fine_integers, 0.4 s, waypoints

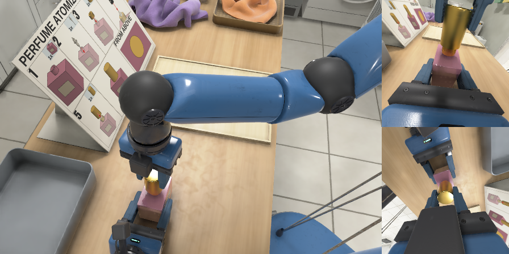R 553 106 139, 0 0 -100, 100 -10 0, 37. L 551 122 44, 5 -97 -24, -100 -5 0, 56. Base. Camera 423 382 703, 13 -58 -80, -96 -29 5
55267,10640,13927,23246,21109,40,3694,55127,12154,4357,14258,-13568,11136,5642,0,0,0

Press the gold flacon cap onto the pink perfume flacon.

55269,10568,13511,23245,21113,38,2698,55108,12135,4323,14266,-13574,11118,5031,19,-9,-1
